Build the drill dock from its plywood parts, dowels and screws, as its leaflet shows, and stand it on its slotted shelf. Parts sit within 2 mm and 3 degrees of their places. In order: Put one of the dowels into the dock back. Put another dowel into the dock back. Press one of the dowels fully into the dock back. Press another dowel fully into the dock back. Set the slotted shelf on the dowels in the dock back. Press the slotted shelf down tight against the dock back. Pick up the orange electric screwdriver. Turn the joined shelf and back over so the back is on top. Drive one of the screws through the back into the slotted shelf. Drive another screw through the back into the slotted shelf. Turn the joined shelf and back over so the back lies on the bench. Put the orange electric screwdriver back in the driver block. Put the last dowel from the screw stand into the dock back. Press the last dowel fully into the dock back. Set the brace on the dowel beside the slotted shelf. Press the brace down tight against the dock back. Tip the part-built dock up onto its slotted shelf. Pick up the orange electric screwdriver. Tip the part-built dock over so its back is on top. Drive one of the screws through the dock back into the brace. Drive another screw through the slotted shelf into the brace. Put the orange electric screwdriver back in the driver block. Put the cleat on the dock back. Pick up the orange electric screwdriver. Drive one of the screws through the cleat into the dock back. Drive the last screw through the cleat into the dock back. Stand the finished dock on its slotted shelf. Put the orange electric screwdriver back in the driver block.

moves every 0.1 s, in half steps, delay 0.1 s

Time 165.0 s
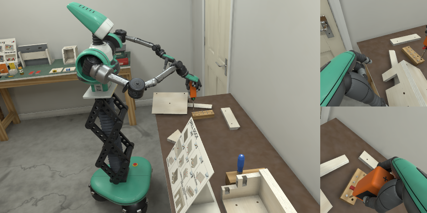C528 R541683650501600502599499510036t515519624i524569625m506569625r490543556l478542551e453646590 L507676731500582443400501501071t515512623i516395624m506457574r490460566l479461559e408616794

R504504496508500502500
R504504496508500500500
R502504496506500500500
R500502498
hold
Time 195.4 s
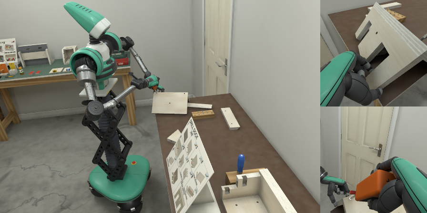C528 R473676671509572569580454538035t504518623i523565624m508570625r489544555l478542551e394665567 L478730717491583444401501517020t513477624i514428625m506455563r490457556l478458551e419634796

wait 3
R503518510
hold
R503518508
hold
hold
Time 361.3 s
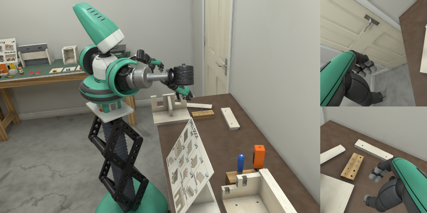C528 R523685622499596528600501500035t514522624i523572626m507572625r490540566l478539560e516609531 L482667695499592538411516458043t515480624i521423625m504421625r488421622l472420609e391653709

R549490405492506502500e441532395 L546562413519512513500
R550486404494506501500e431526408 L542560412521512512500
R549490405494508501500e429530418 L536568411519514513500
R549486405492508500500e429526430 L529564411518514511500
R547486405492506500500e432524442 L523566410519512513500
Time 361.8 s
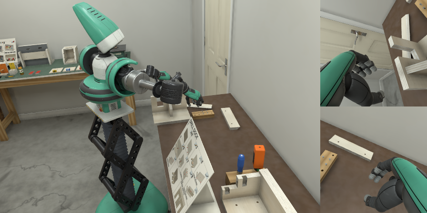C528 R537682596500597524600502494035t514522624i523572626m507572625r490540566l478539560e500617504 L494684673493583555405511471047t515484624i521422625m504422625r488422622l472420609e413661697

R547488407494506499500 L519566409519512513500
R549490405494506499500 L516566407519512513500
R550490404494506501500 L514568407518512511500
R549488405492506502500e453516477 L513568420516512511500
R547488405492508500500e457514480 L510570437514512511500
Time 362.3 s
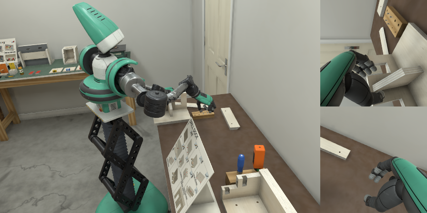C528 R551679570501598518599501489035t514522624i523572626m507572625r490540566l478539560e482622491 L500701648491570570401504483047t515484624i521422625m504422625r488422622l472420609e427667678

R547488405494508499500e465514487 L506560470509508506500
R547490405494506501500 L501542504505504503500
R547488405494506501500 L497522517500502500500
R547488405492506500500 L498508511
R547488405492506500500e491506498
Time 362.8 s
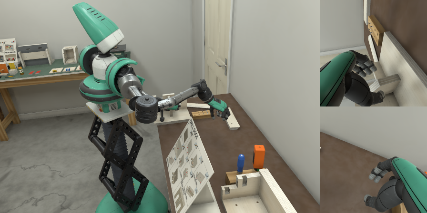C528 R564676544501599513599502483035t514522624i523572626m507572625r490540566l478539560e473624487 L501714642491564577401499489047t515484624i521422625m504422625r488422622l472420609e429669669

R546488403494508499500e498506500
R546488403494508501500e504498501
R546488403492506502500e509496502
R547488405492506500500e515496505 L500500502
R547488405494506499500e518496507
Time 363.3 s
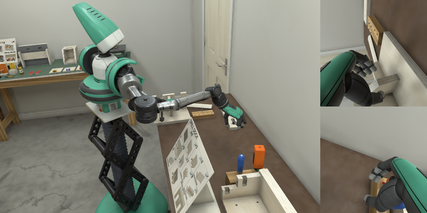C528 R577673518500600507597501477035t514522624i523572626m507572625r490540566l478539560e474624487 L501715642492564576401500490047t515484624i521422625m504422625r488422622l472420609e429669670

R544488404494506499500
R544488402492506500500
R543488408492506500500
R541488417494506499500
R532490435494506499500
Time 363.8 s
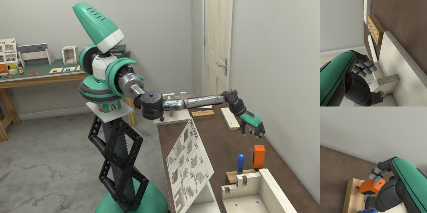C528 R589670492500600501596500472035t514522624i523572626m507572625r490540566l478539560e481622490 L501715642492564576401500490047t515484624i521422625m504422625r488422622l472420609e429669670

R524494455
R513496475496502499500
R504498489
hold
hold
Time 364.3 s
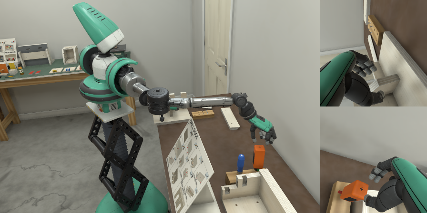C528 R595669481501600498595499469035t514522624i523572626m507572625r490540566l478539560e487619493 L501715642492564576401500490047t515484624i521422625m504422625r488422622l472420609e429669670

hold
hold
L498510513
L497520525
L496524529
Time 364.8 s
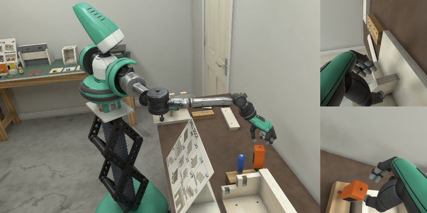C528 R595669481501600498595499469035t514522624i523572626m507572625r490540566l478539560e486619493 L501716644492564576401500490047t515484624i521422625m504422625r488422622l472420609e429670670

L496524529500502500500e492498520
L497524527
L499520525
L498518523
L498514519
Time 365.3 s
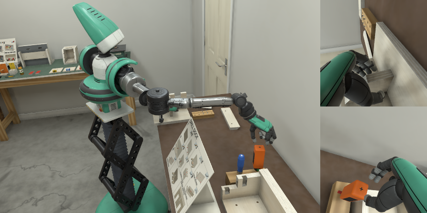C528 R595669481501600498595499469035t514522624i523572626m507572625r490540566l478539560e486619493 L500722651492564576400500490047t515484624i521422625m504422625r488422622l472420609e426670675

L498508513
hold
L500500500
hold
Lt500498500i500503500m500502500r500503500l500503500
Lt500495500i500505500m500504500r500505500l500505500
Li500505500m500504500r500505500l500505500
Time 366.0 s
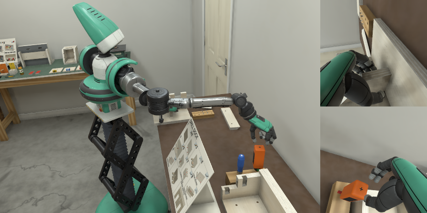C528 R595669481501600498595499469035t514522624i523572626m507572625r490540566l478539560e486619493 L500724653492564576400500490045t515483624i521424625m504423625r488423622l472421609e424670676

Lt500496500i500505500m500504500r500505500l500505500
Lt500497500i500505500m500504500r500505500l500505500
Lt500497500i500505500m500504500r500505500l500505500
Lt500497500i500505500m500504500r500505500l500505500
Lt500497500i500505500m500504500r500505500l500505500
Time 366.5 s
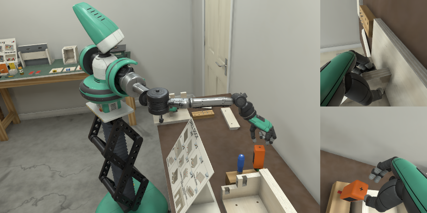C528 R595669481501600498595499469035t514522624i523572626m507572625r490540566l478539560e486619493 L500724653492564576400500491031t515477624i521432625m504430625r488431622l472430609e424670676

Lt500497500i500505500m500504500r500505500l500505500
Lt500496500i500505500m500504500r500505500l500505500
Lt500496500i500505500m500504500r500505500l500505500
Lt500496500i500500499m500504500r500505500l500505500
Lt500496500i500500499m500504500r500500499l500505500
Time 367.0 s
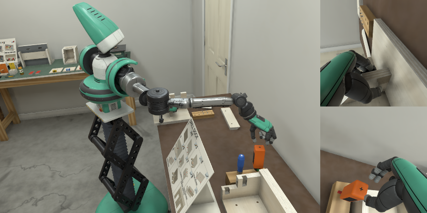C528 R595669481501600498595499469035t514522624i523572626m507572625r490540566l478539560e486619493 L500724653493564576400500491020t515472624i521438626m504436625r488438622l472438609e424670676

Lt500496500m500504500r500499499l500506500
Lt500496500i500499500m500504500l501500500
Lt500492498i500503499m500502499r500501500l501500499
Lt502476491i500512496m500506497r500502499
Lt504463481i499520492m500510494r500504499l500503499
Lt505461479i499521491m501512494r501505498
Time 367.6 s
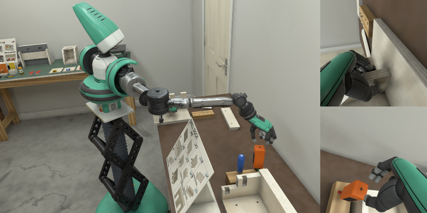C528 R595669481501600498595499469035t514522624i523572626m507572625r490540566l478539560e486619493 L500724653492564576400499491013t515467624i521439625m504438625r487438621l472439609e424670676

Lt505461479i499522491m501513494
Ll501504499
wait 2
L498496502494498499500
L497490507485498497500
L498482513481500496500
L499478516479500496500
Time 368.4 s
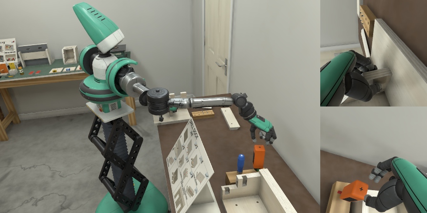C528 R595669481501600498595499469035t514522624i523572626m507572625r490540566l478539560e486619493 L500724654492568573400499490013t517467624i524439625m504439625r488439621l473440609e423670678

L499476516477500496500
L497474515477498496500
L497476517477498496500
L499478516475500497500
L498478519475500495500e472486536
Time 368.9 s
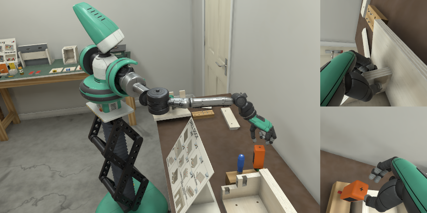C528 R595669481501600498595499469035t514522624i523572626m507572625r490540566l478539560e486619493 L499719658494582557400499490013t517467624i524439625m504439625r488439621l473440609e416668687

L498478519475498495500
L498480521475498497500
L498480523473500497500
L497480525473500495500i496523489l501503500
L496482523473500495500
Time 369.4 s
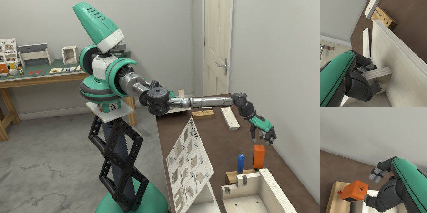C528 R595669481501600498595499469035t514522624i523572626m507572625r490540566l478539560e486619493 L499716662496594535400500490013t518467624i524439625m504439625r488439621l472441609e408665696

L496484523475500497500
L497484525475500497500
L497478525473500497500
L497468525473500497500
L497458527475500497500
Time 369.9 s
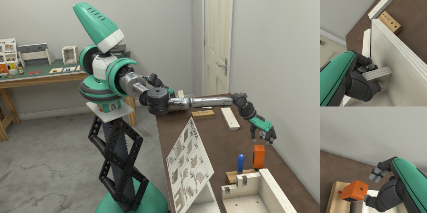C528 R595669481501600498595499469035t514522624i523572626m507572625r490540566l478539560e486619493 L498712668499600510400500490012t518467624i525439625m504440625r488440620l473442609e399661702

L497454527475500497500t501461479i495523489m500512495r500503500l501502499
L497454525475500497500e478472523
L496458523477500496500e482474520
L498466519481500498500i499523490r500504499e484482513
L498476513485500499500e489488508
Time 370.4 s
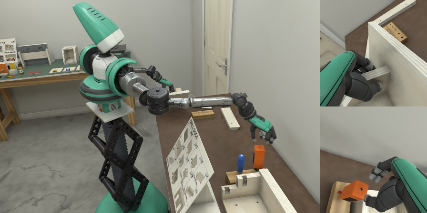C528 R595669481501600498595499469035t514522624i523572626m507572625r490540566l478539560e486619493 L498703674502599487400501490012t517466624i520438625m503440625r488441621l474443609e392655708

L499482506492500500500e495492505
L498490502e498496502
Lt501462479i500524489l499500500e500498502
hold
hold
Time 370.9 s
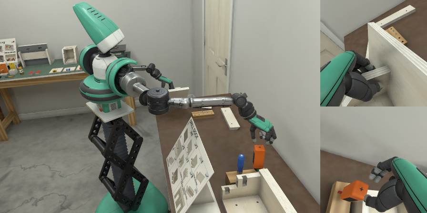C528 R595669481501600498595499469035t514522624i523572626m507572625r490540566l478539560e486619493 L498700676503598480400501490012t517466624i519438625m503440625r488442621l473443609e390654709

hold
hold
L502494477496502499500t500462479
L503494453491504498500
L505496430489506496500
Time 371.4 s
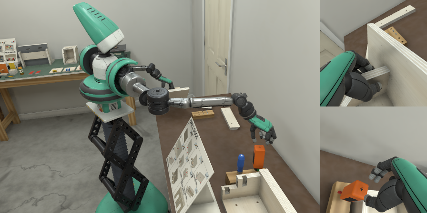C528 R595669481501600498595499469035t514522624i523572626m507572625r490540566l478539560e486619493 L498700674503598479400501491012t516466623i518438625m503440625r488442621l473443609e391654709

L504496418487508494500
L505498411484508493500
L505500411484508493500
L505502411485508495500
L508502415485508495500
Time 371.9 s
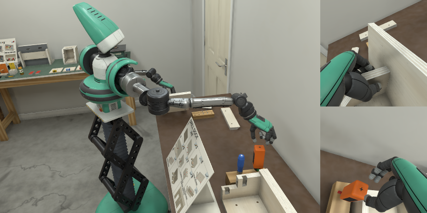C528 R595669481501600498595499469035t514522624i523572626m507572625r490540566l478539560e486619493 L500701652506594466400505497012t515466623i518438625m503440625r488442621l473443609e395661703

L507508421487508494500
L507514431489506494500e517522474
L504524458491504496500e509514482
L501526485e502510489
L500516500t501463480e499504494
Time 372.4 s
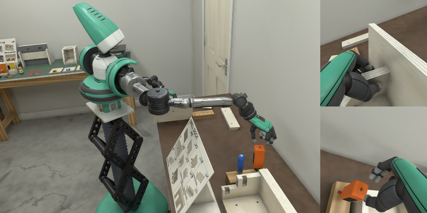C528 R595669481501600498595499469035t514522624i523572626m507572625r490540566l478539560e486619493 L502705633507589456400509503012t515466623i518438625m503440625r488442621l473443609e399667696

Le500502498
hold
hold
L498494500
hold
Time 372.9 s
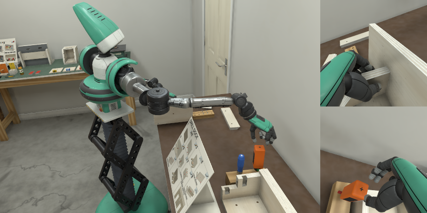C528 R595669481501600498595499469035t514522624i523572626m507572625r490540566l478539560e486619493 L502708632507589455401510503012t515466623i518438625m503440625r488441621l473443609e399668696

hold
Lt501463480l499500500
hold
hold
hold
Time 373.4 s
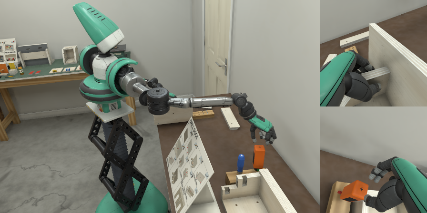C528 R595669481501600498595499469035t514522624i523572626m507572625r490540566l478539560e486619493 L502708632508589455401510503012t515466623i518438625m503440625r488441621l472443609e399668696

L499504496
L498514492500498498500
L496520493
L497516496
L498508502498500498500
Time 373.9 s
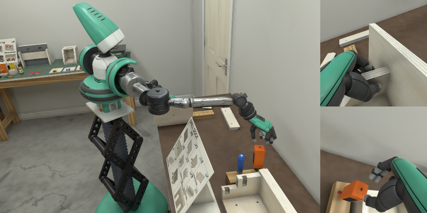C528 R595669481501600498595499469035t514522624i523572626m507572625r490540566l478539560e486619493 L502712631508589455401510502012t515466623i518438625m503440625r488441621l472443609e398670694

L499500506494500499500
L500498508492500500500
L498498509492500500500
L498500509491500498500
L498500509491500498500
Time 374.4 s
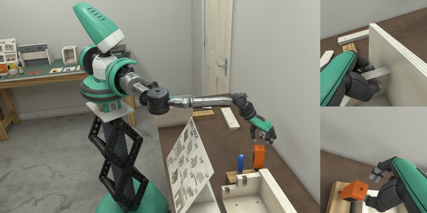C528 R595669481501600498595499469035t514522624i523572626m507572625r490540566l478539560e486619493 L502714632509587451401511501012t515466623i518438625m503440625r488441621l472443609e397670694

L498500511492500500500
L498500509490500500500
L498500509490500500500t500463481i502525489m501512494r500503499l501500500
L498500509492500500500
L498500509491500498500
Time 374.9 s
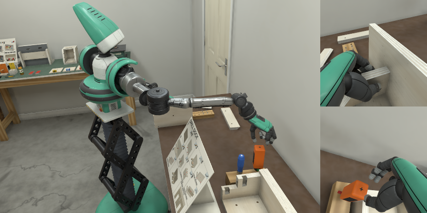C528 R595669481501600498595499469035t514522624i523572626m507572625r490540566l478539560e486619493 L502714634510582444401512501012t515466623i518438625m503440625r488441621l472443609e396669696

L500500508491500498500
L500502508492500500500e502492508
L499502506492500500500e502492508
L497500507494500499500e499494504
L499500506494500499500e498498502
